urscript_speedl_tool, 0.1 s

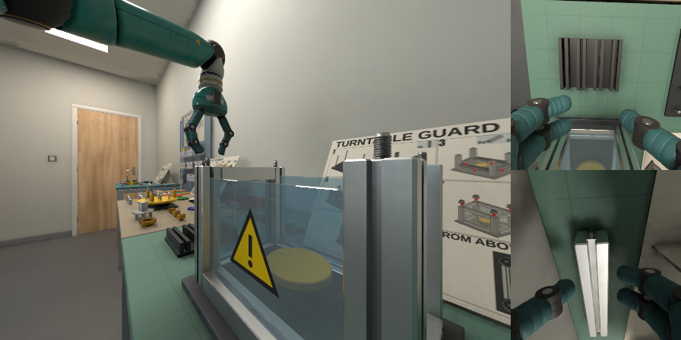R 505 134 310, -24 93 29, -77 0 -64, 38, tips 0 -28 145, 12 27 147, -12 27 147. L -115 -55 436, 0 100 -1, 78 1 63, 43, tips 0 31 145, 12 -30 146, -12 -30 146. Base. Head 6 0. Camera 181, 0 0 100, 100 0 0

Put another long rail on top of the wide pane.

speedl(in_tool([0.010, -0.004, 0.020, 0.00, 0.00, 0.00]), a=5) # right
rq_move(178) # right
set_thumb([0.000, 0.000, 0.000]) # right
set_index([0.000, 0.000, 0.000]) # right
set_middle([0.000, 0.000, 0.000]) # right
speedl(in_tool([0.000, 0.000, 0.000, 0.00, 0.00, 0.00]), a=5) # left
rq_move(167) # left
set_thumb([0.000, 0.000, 0.000]) # left
set_index([0.000, 0.000, 0.000]) # left
set_middle([0.000, 0.000, 0.000]) # left
set_base([0.000, 0.000, 0.00])
set_head([0.00, 0.00])
